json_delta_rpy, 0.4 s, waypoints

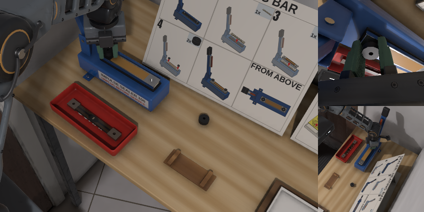R 552 162 94, 1 0 -100, 74 -67 0, 24. Camera 107 -375 815, 45 37 -81, 65 -76 2

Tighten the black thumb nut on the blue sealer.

{"arm": {"position": {"x": -0.2, "y": -0.4, "z": -0.2}, "rotation": {"roll": 0.0, "pitch": 0.0, "yaw": 33.0}, "grip": 0.40}}
